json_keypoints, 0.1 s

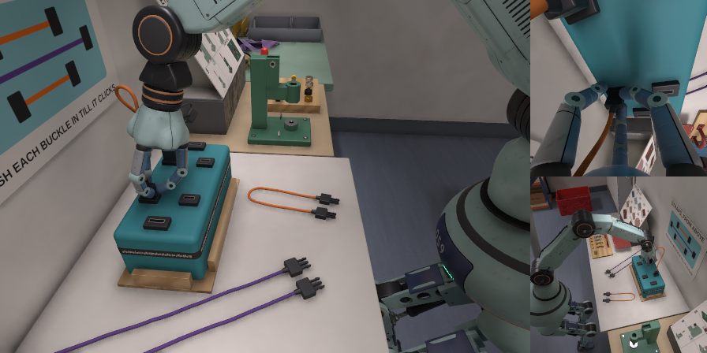R 603 40 143, 23 18 -96, -67 74 -2, 22, tips 0 -28 153, 11 4 145, -12 12 143. Base. Camera 374 464 499, 6 -79 -61, -100 -7 0
{"arm": {"points": [575.6, 18.3, 257.8, 617.5, 24.6, 143.7, 589.5, 55.3, 142.6], "thumb": [0.0, -27.7, 153.0], "index": [11.0, 3.6, 144.8], "middle": [-12.0, 12.2, 143.2]}, "base": [0.0, 0.0, 0.000]}

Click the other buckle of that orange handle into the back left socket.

{"arm": {"points": [577.3, 16.0, 255.8, 615.0, 26.9, 141.5, 595.6, 48.2, 140.8], "thumb": [0.0, -8.7, 147.0], "index": [15.0, 20.6, 149.8], "middle": [1.4, -2.3, 133.5]}, "base": [0.2, -0.1, -0.001]}
